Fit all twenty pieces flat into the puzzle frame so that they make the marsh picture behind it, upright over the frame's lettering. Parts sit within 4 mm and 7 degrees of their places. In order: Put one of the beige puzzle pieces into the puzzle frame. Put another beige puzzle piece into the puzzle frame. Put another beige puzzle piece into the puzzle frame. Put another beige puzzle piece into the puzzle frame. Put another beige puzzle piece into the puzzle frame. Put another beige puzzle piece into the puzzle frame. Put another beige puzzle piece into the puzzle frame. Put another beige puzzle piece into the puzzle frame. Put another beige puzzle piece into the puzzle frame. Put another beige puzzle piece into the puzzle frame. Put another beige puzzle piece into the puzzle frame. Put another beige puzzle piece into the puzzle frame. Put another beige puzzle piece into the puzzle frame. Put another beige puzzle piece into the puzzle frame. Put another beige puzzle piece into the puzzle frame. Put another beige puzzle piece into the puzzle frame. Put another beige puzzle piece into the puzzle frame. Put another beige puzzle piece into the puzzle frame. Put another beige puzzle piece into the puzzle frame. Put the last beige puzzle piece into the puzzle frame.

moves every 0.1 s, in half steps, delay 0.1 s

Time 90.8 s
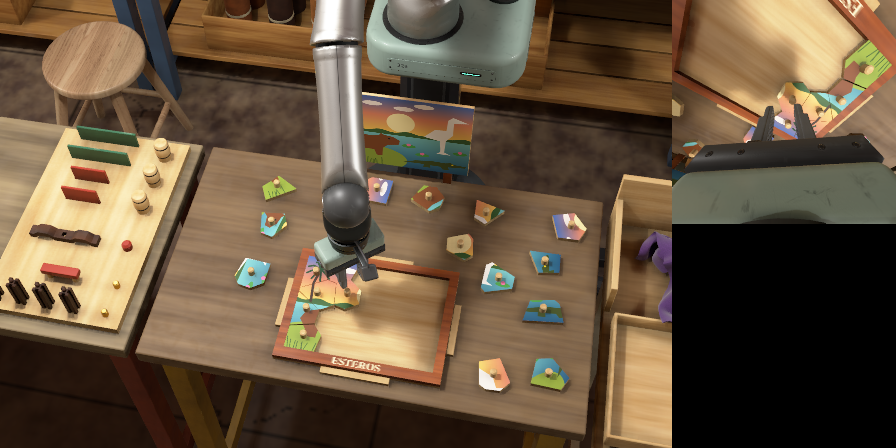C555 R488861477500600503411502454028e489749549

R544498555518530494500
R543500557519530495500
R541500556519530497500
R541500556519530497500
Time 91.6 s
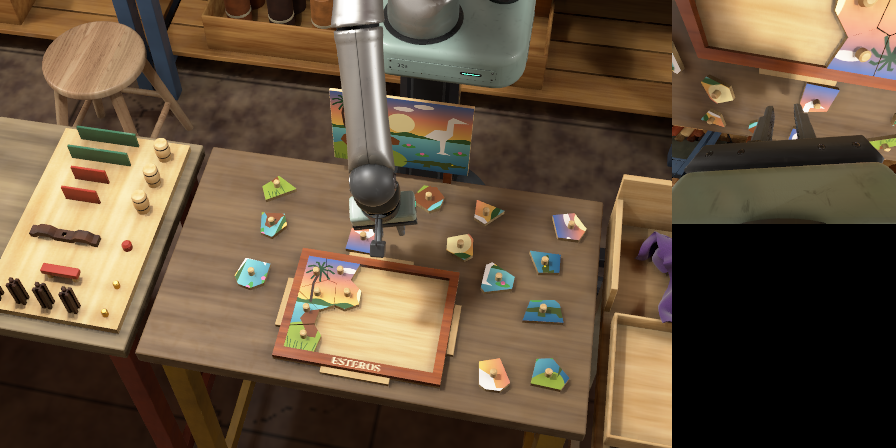C555 R508860503514595528401513503028e495741552

R543500559522528500500
R539500562523528501500e505492504
R538500559523528503500
R537504557522526505500
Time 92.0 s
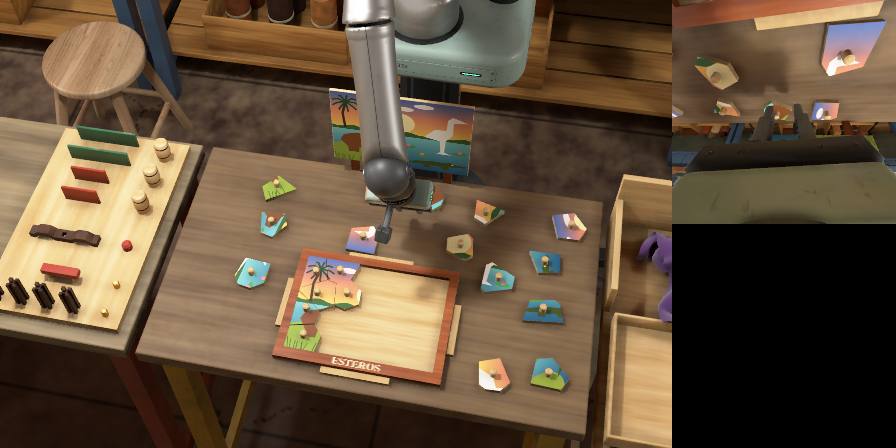C555 R517860517520590539404510527028e498739553

R537506552520522504500
R528512538514516502500
R517518522508510501500
R509518510506506500500
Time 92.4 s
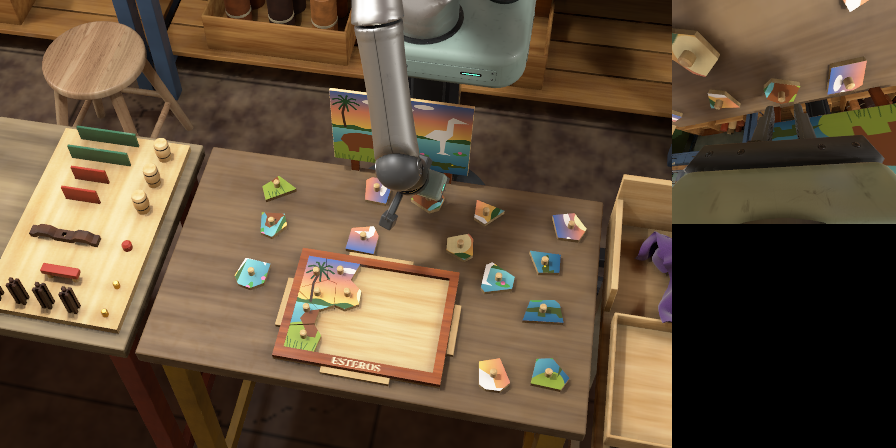C555 R525861527525585547410502544028e501739552

R501512503
R498506499
hold
hold
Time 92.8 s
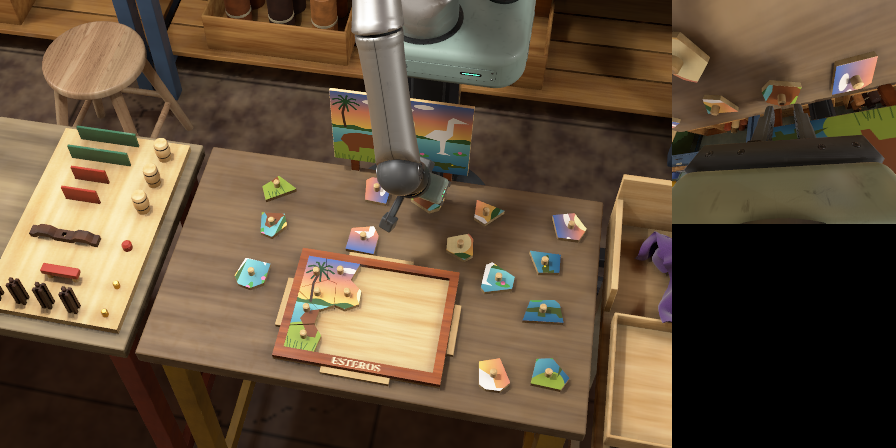C555 R525864529526583549411500546028e501741551

R501504498
R501510498
R503516499
R503520499
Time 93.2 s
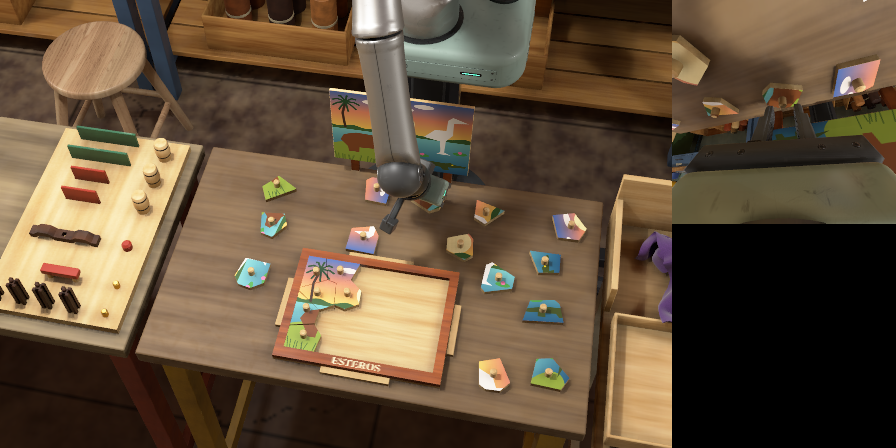C555 R526866528526583549411500546028e500741550

R501520498
R500516500
R500508500
R501506498
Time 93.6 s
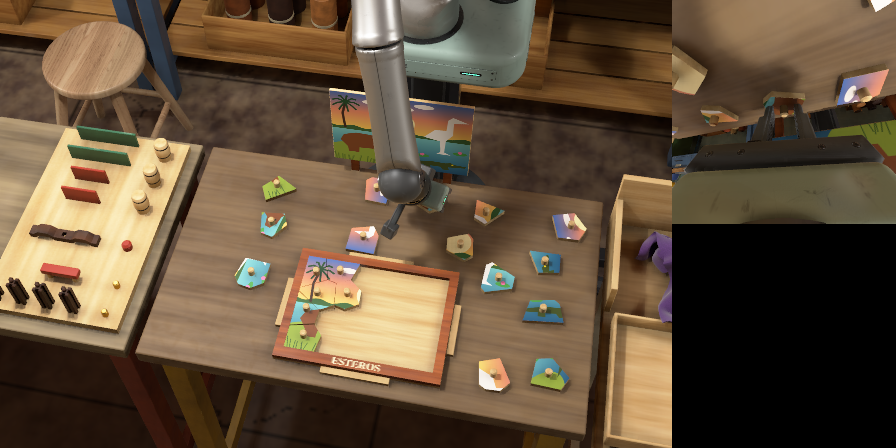C555 R526869528526583549411500546028e500744548

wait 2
R501506498498500499496
hold
R500506500499500502496
hold
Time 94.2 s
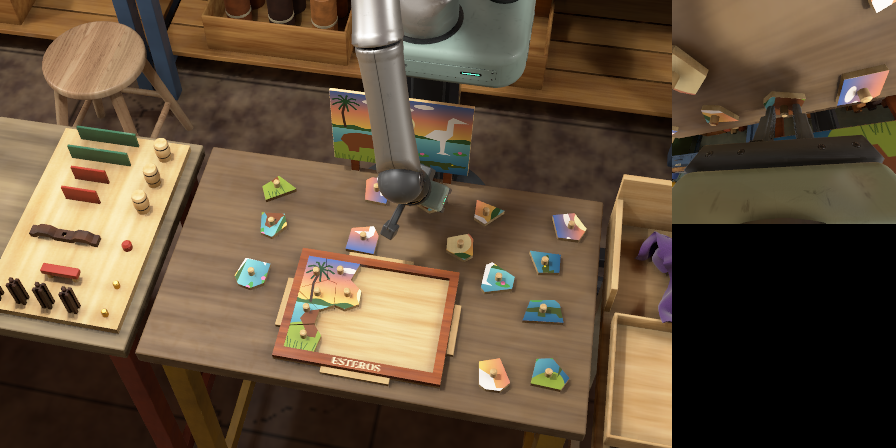C555 R526869528526583549411501546024e500744548

R500506500498500499496
hold
R500506500500500500496
hold
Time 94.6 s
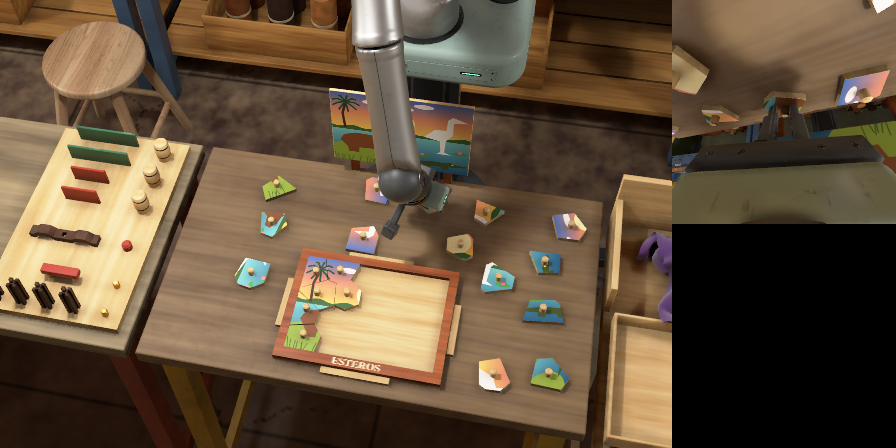C555 R526869528526583549411501546017e500744548

R500506500499500502497
hold
R500506500500500500497
hold
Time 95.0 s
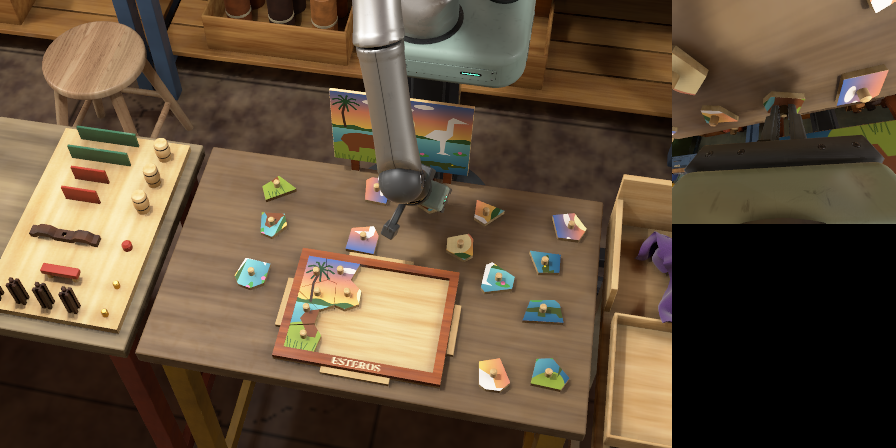C555 R526869528525583549411500546011e501744548

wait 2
R500502500
R501498498
R498484495
R498468488
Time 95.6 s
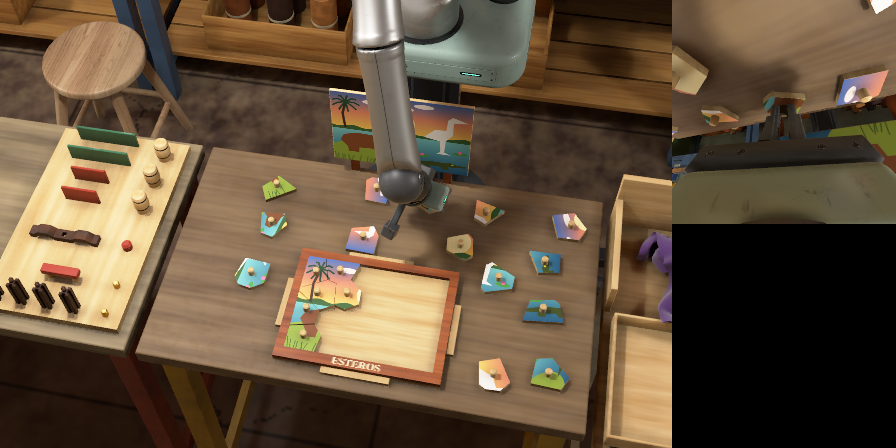C555 R526868528525583549411500546011e500744548

R495460485
R494460482500496500500
R490466478500488500500
R484478476500478500500
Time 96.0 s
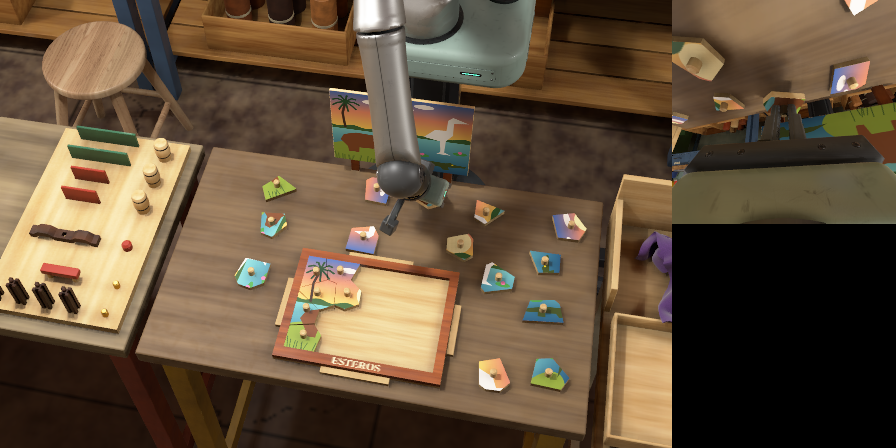C555 R525860524524583550410500544011e501740551

R478490474500470500500
R474498474500466500500
R473500471500464500500
R472500469500462500500
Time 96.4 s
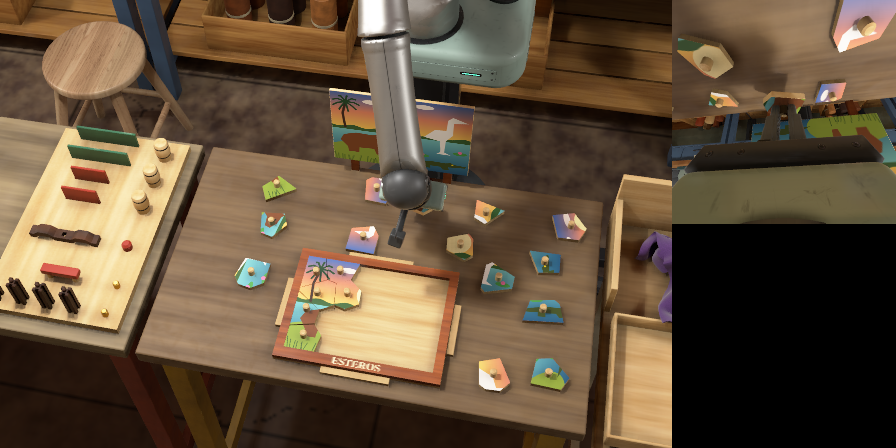C555 R520858519513583554402501522011e503742549

R474500470502462501500
R474502470502464501500
R472504469500462500500
R470502468499462502500
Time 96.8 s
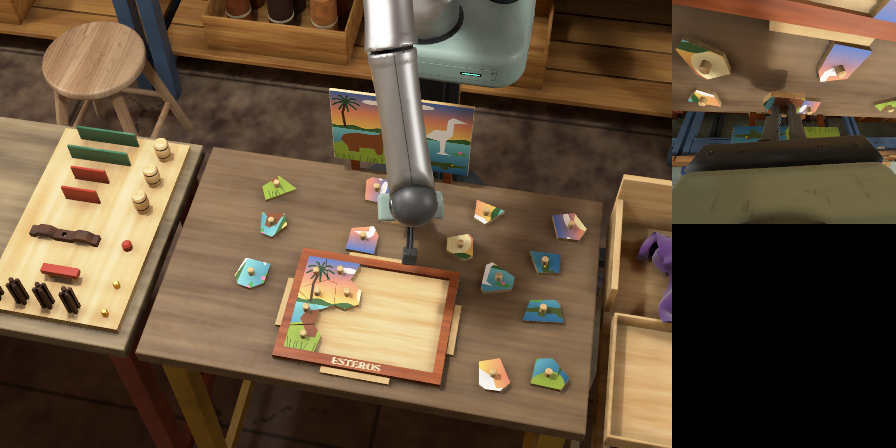C555 R513858512497583556400501494011e505747545

R473500467499462502500
R475500466500464500500e502514490
R473498467500464500500e501514492
R473496467500462500500e505510493
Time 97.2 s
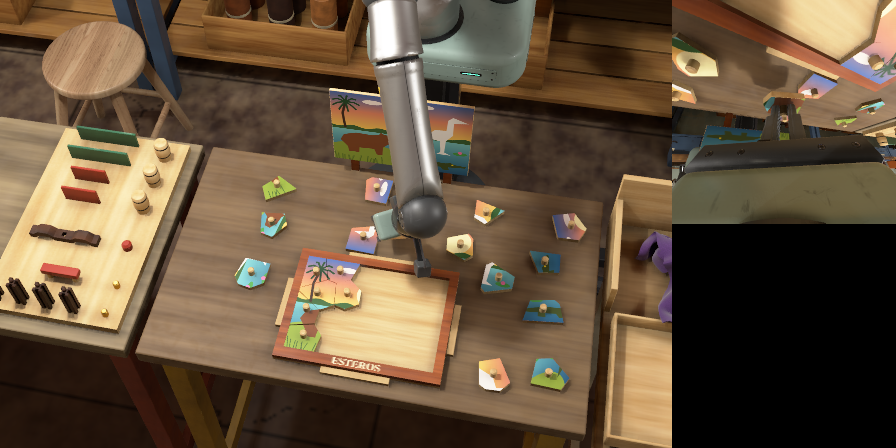C555 R507858505481583552406501466011e507750542

R477496467500462500500
R475500466499464502500
R473502467499464502500
R473502467500462500500
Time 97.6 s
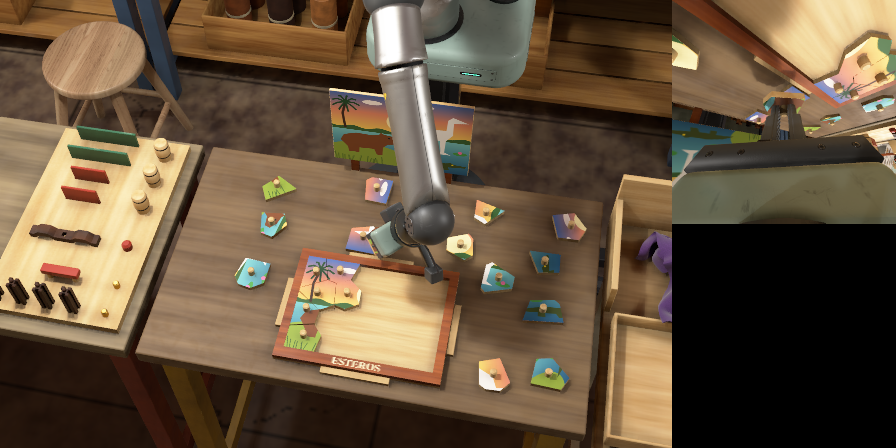C555 R501857497467583545419500441011e508753540

R473502465498462499500
R474504463500462500500
R476502464499464502500
R477500462499464502500
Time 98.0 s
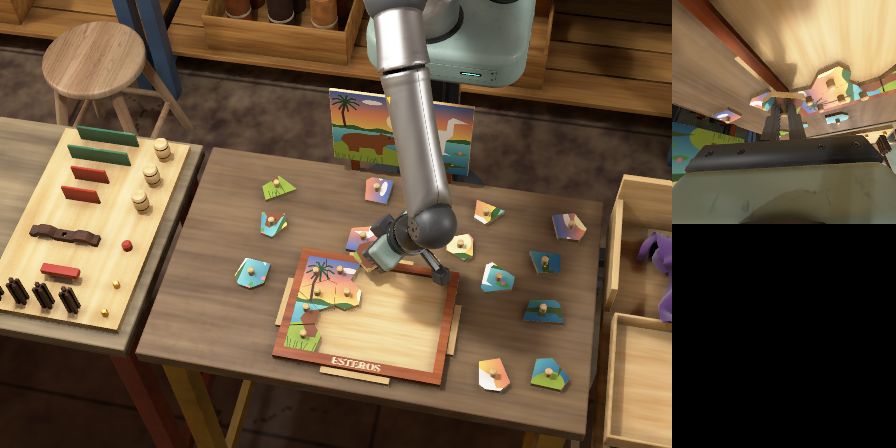C555 R495858489456583534440501420011e509754539

R475498461500462500500
R473500461500462500500
R474500463498462499500
R476498464498462499500
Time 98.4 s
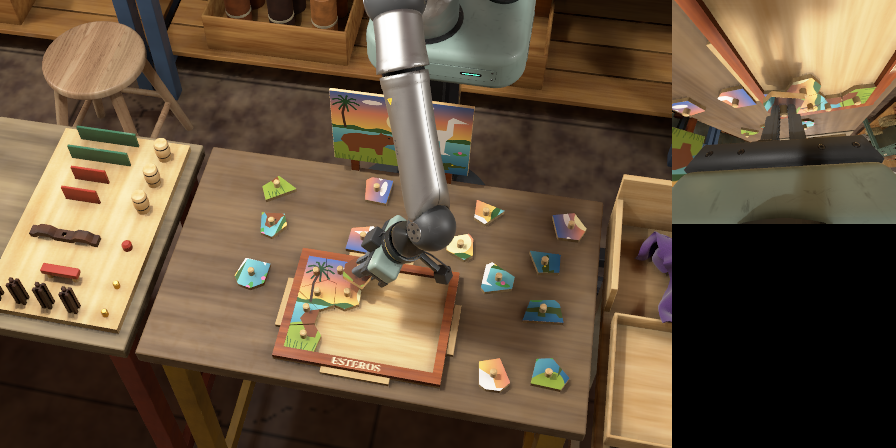C555 R489858480448583520465501407011e509755539

R474498463499464502500
R474500463499464502500
R477500462500462500500
R479498463498462499500e480498507
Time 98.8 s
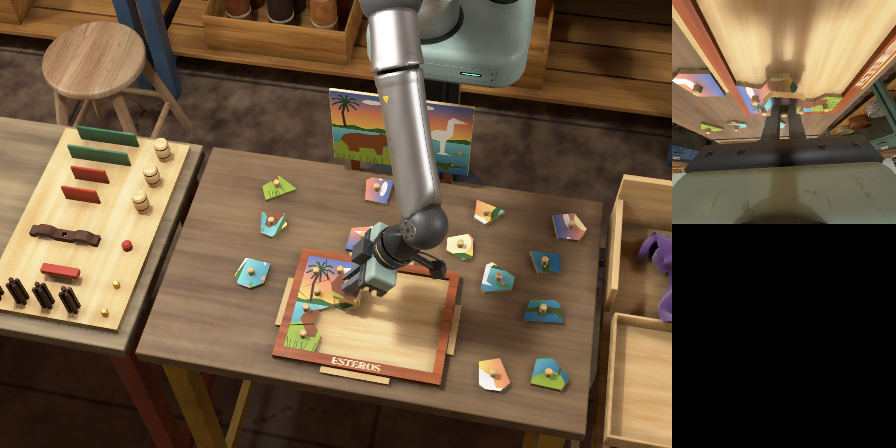C555 R484858473444583507488500401011e507754540

R479502461498464499500
R480504464500464500500
R483506467500468500500
R487510475498476499500
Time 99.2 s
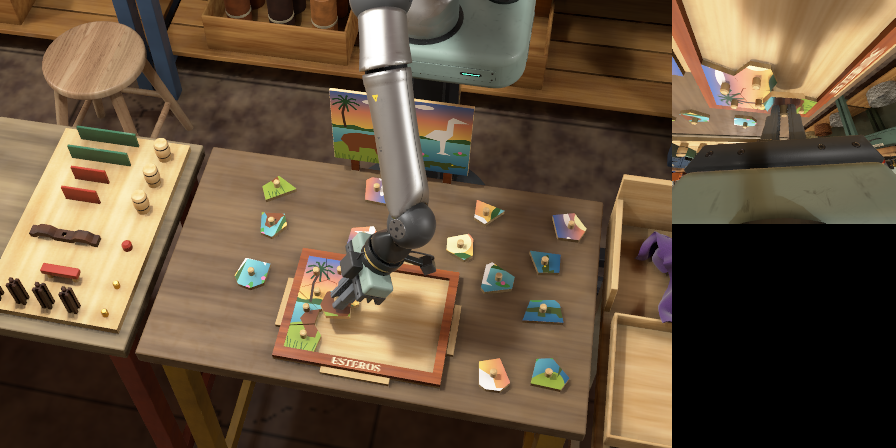C555 R479858463445583489520500402011e503754541

R494520484498486499500
R499528493500494500500
R499526497
R500518500
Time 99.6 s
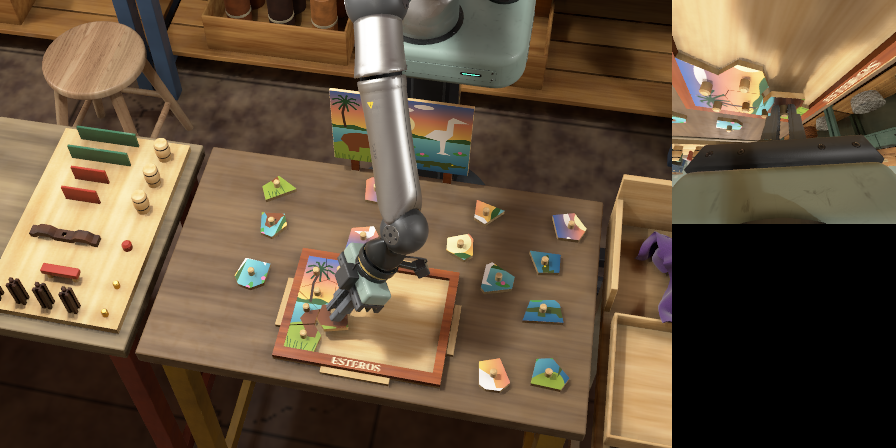C555 R478863460447583484529500404011e501757540

R499508502
hold
hold
R500500500
hold
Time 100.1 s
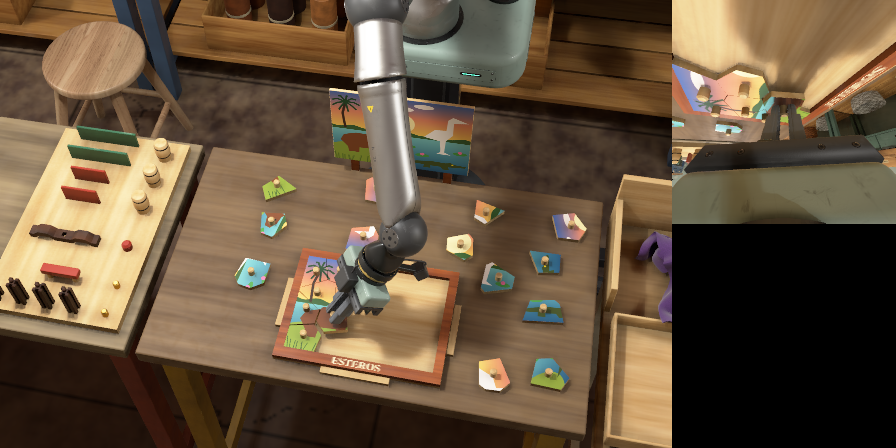C555 R477865460447583484529500404011e501758539

hold
R499502497500498500500
hold
R499506497
R498508499
R498510499
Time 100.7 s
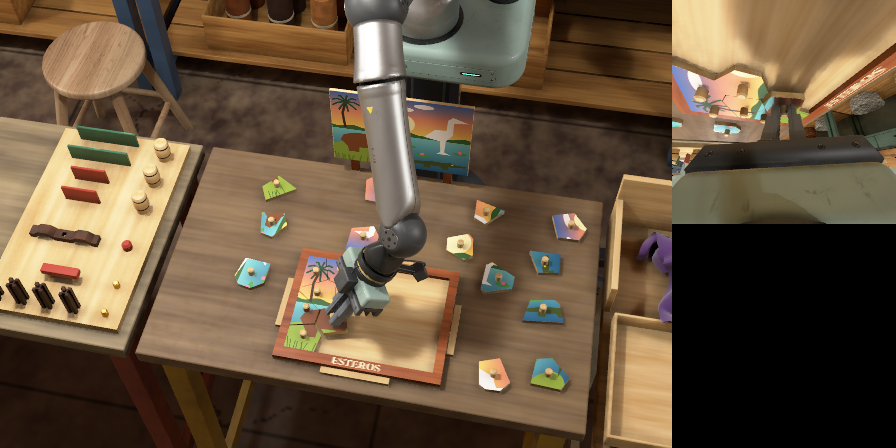C555 R477865460447583484529500404011e501759539

R497508501
R497504503
R496502505
hold
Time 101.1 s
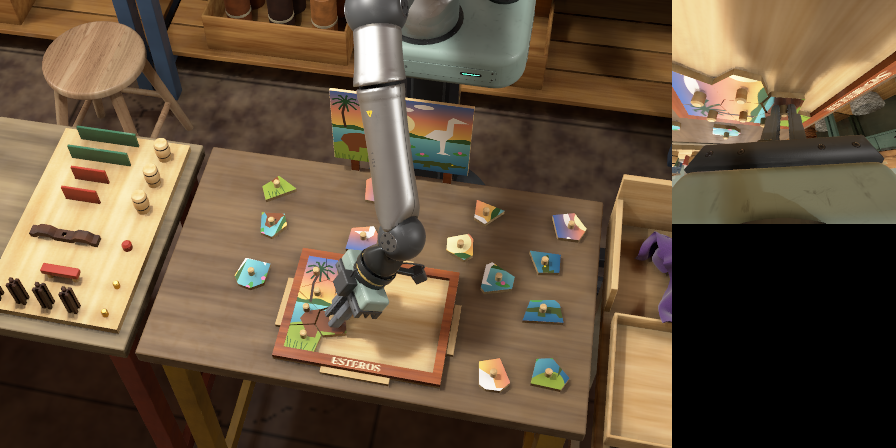C555 R477867460447583484529500404011e501760538

R498500499
hold
hold
hold
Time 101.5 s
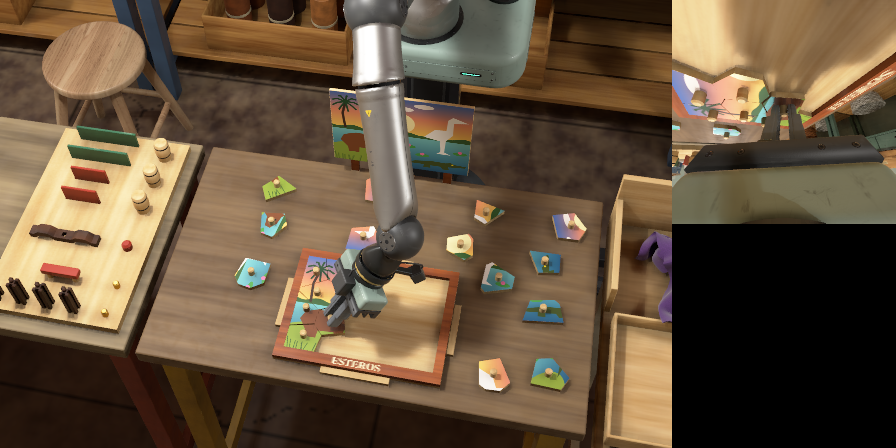C555 R476867460447583484529500404011e501760538

R500500500500500500517
hold
hold
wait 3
R500496500
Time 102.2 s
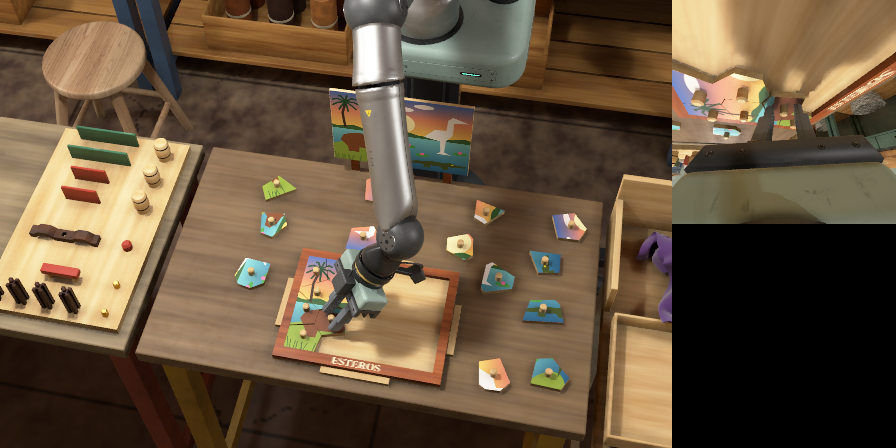C555 R476867460447583484529500404028e501760538

R500492500
R499482502
R498472506
R493468517502504496500
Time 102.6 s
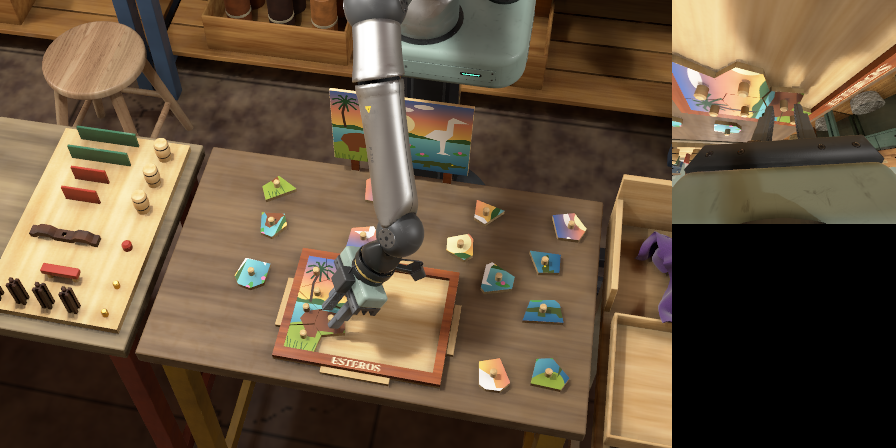C555 R476864461447583483529500404028e501758539

R489470532503508493500
R482482560503516488500
R479494582502522484500e461460540
R473500591503526482500e455462544
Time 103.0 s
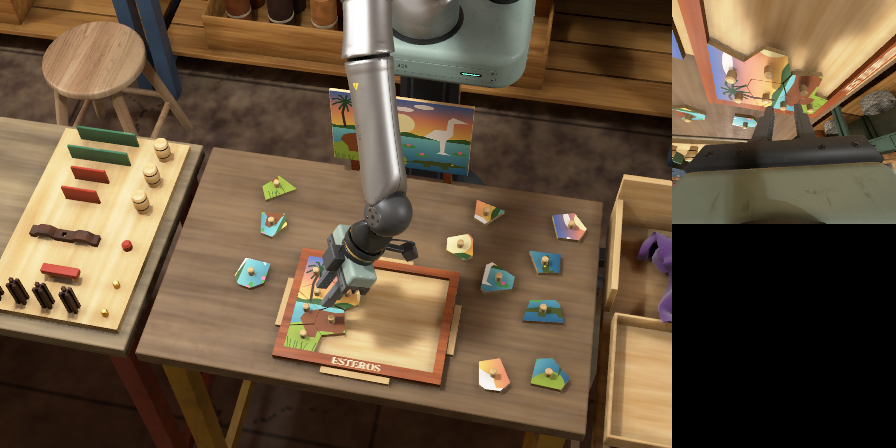C555 R473859470452587489521500402028e498751544

R472500592504528480500e457466547
R471504594502528479500
R469504595500526478500
R468504597500526478500
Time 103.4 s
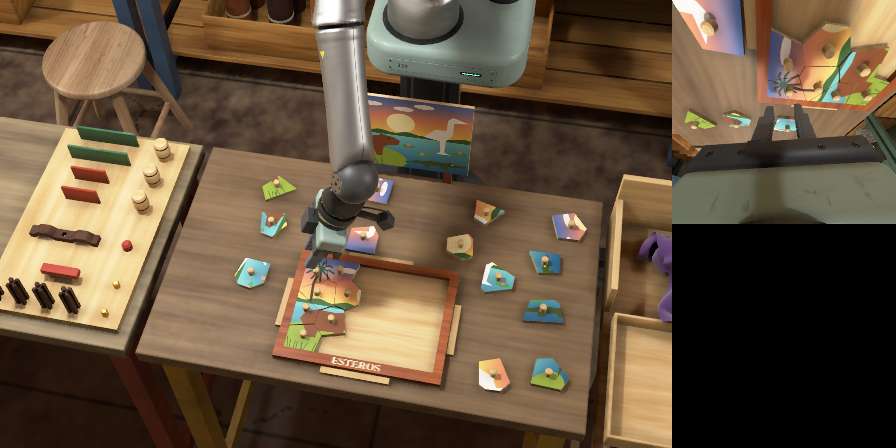C555 R468860489462592499503500400028e488743555

R465504598500528480500
R466504596498528480500
R466502592496528479500
R467500590496526479500
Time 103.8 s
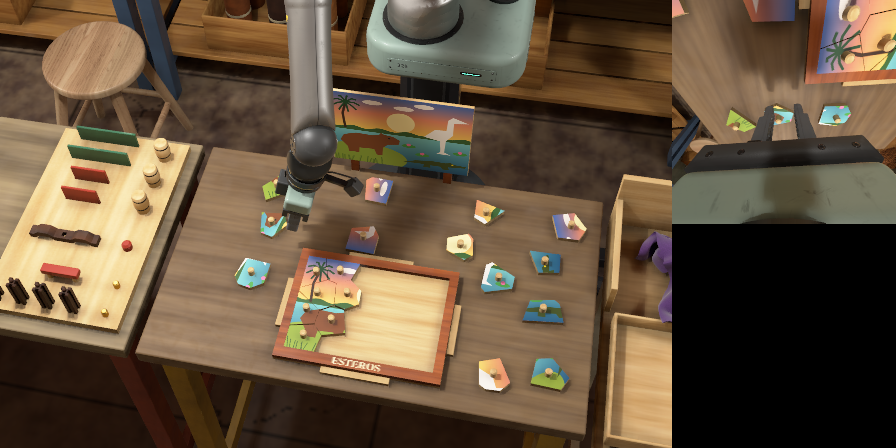C555 R459861513479598504480500402028e479736568

R469502589495526481500
R473504584494526482500
R477506577494524482500
R480512559495518487500
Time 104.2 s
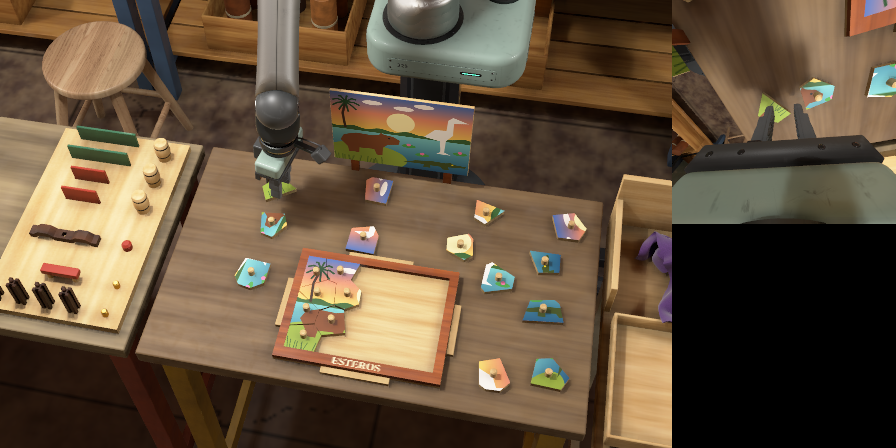C555 R453861531494600502461500408028e471732583

R487516536497510492500
R496518516
R500514506501502498500
R499508502
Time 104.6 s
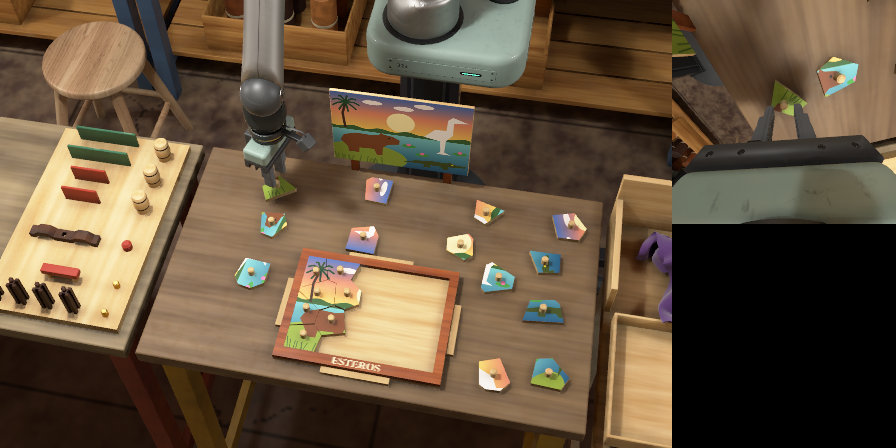C555 R451865538499600500455500411028e466732589

R500504500
R501502498
hold
hold
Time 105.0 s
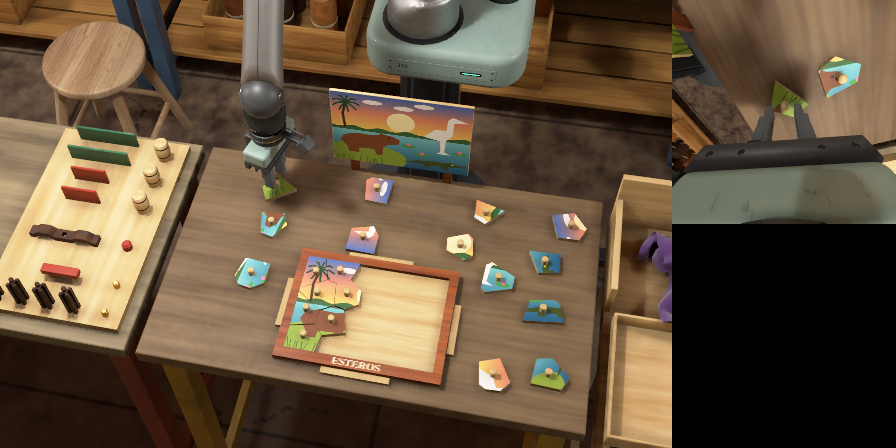C555 R451865538500600501454500411028e466733589

hold
R500504500
R500508500
R501512498
R502516496
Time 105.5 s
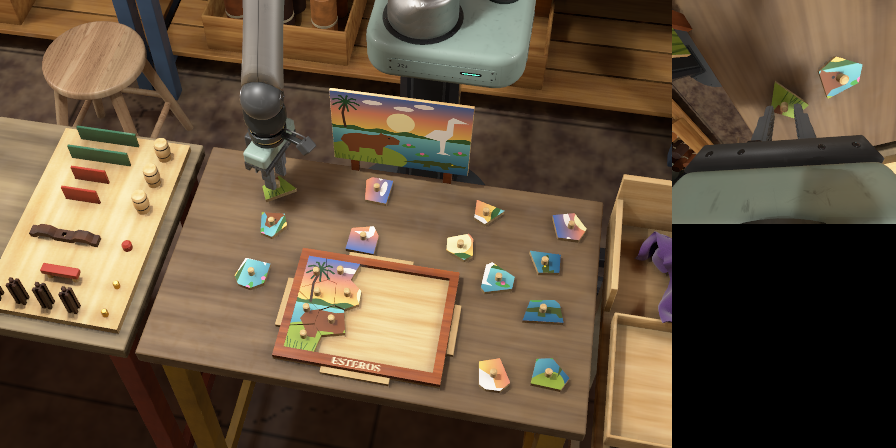C555 R451867538500600501454501411028e465734588

R501516498
R500514500
R499514502
R500512500e492508499
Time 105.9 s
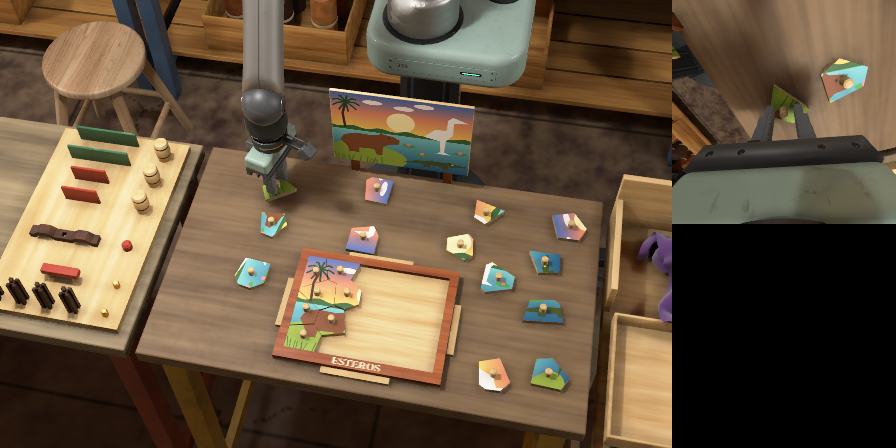C555 R451870538500600501454500411028e464736586

hold
R501504498
R501504498500500500500
hold
hold
